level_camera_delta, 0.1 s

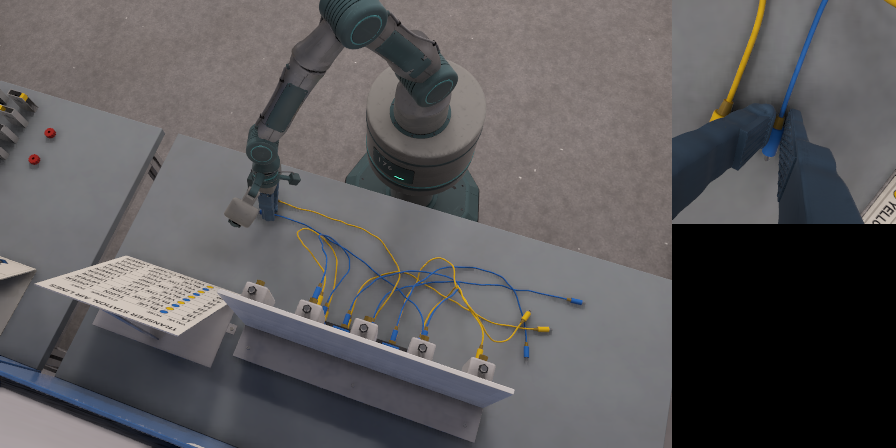R -246 1424 603, -7 94 -33, -21 -34 -92, 10. Base. Camera 1437, -4 93 37, 100 5 0

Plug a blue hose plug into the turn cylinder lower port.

R503466499500500500495 B500500500
